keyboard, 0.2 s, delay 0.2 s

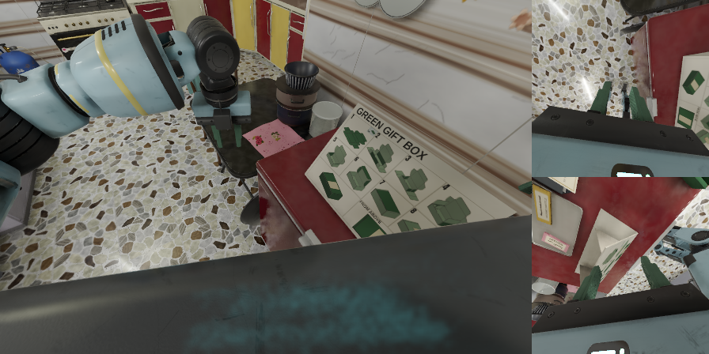R 456 288 163, -23 97 7, -30 0 -95, 70. L -90 332 370, -3 100 6, 100 2 9, 34. Base. Head -8 52. Camera 605, 0 79 61, 100 0 0

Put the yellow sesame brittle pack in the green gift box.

R> d21 f1 w20 e5 l1 x1
